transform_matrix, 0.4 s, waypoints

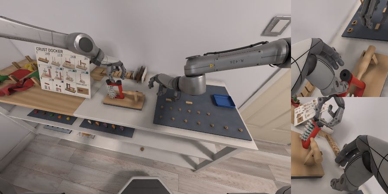R 577 -52 134, 31 28 -91, 66 62 42, 40, tips 14 23 134, 26 79 135, 7 79 136, -11 43 71. L 619 157 181, 0 0 -100, -69 72 0, 39, tips 14 -23 134, 26 -78 136, 7 -78 135, -11 -44 71. Base. Head 0 46. Camera 136 0 531, 70 0 -72, 0 -100 0
right matrix: -0.684 0.660 0.311 0.577 0.730 0.623 0.282 -0.052 -0.008 0.420 -0.908 0.134; gripper: 0.040; thumb: 0.014 0.023 0.134; index: 0.026 0.079 0.135; middle: 0.007 0.079 0.136; ring: -0.011 0.043 0.071
left matrix: -0.719 -0.695 -0.002 0.619 -0.695 0.719 0.001 0.157 0.001 0.002 -1.000 0.181; gripper: 0.039; thumb: 0.014 -0.023 0.134; index: 0.026 -0.078 0.136; middle: 0.007 -0.078 0.135; ring: -0.011 -0.044 0.071
base: 0.000 0.000 0.000
head: 0.002 0.797

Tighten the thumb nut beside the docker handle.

right thumb: 0.014 0.022 0.134
left matrix: -0.748 -0.663 -0.003 0.619 -0.663 0.748 0.001 0.158 0.001 0.003 -1.000 0.174; gripper: 0.038
head: 0.003 0.797
